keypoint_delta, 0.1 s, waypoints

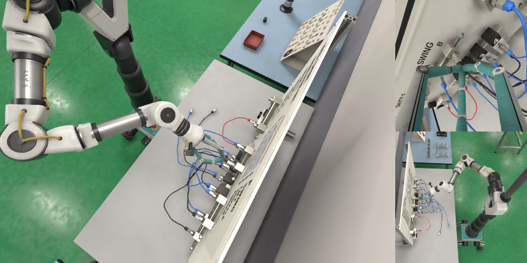R 110 753 214, 70 65 -30, -59 76 26, 0, tips 0 -1 196, 4 6 198, -5 6 199. Base. Camera 1038, 2 92 39, 100 -2 0

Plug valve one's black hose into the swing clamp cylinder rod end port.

R497501503512483492489514502t500509496i480485490m523484489 B500501500
